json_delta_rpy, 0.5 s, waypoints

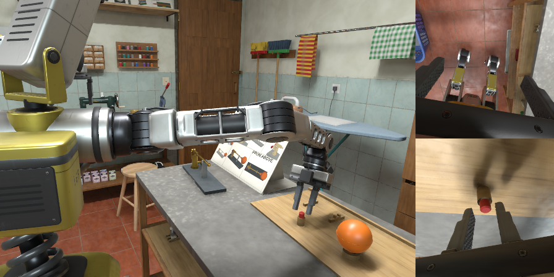R 62 -667 61, -22 32 -92, -83 -56 0, 30. L 404 15 348, 0 0 -100, 0 -100 0, 110. Base. Camera -603 -216 472, 94 -22 -26, -23 -97 1

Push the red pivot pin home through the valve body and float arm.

{"right": {"position": {"x": -2.9, "y": 4.8, "z": -12.1}, "rotation": {"roll": 0.0, "pitch": -0.4, "yaw": 0.4}}, "left": {"position": {"x": 0.0, "y": -0.9, "z": -0.1}}}
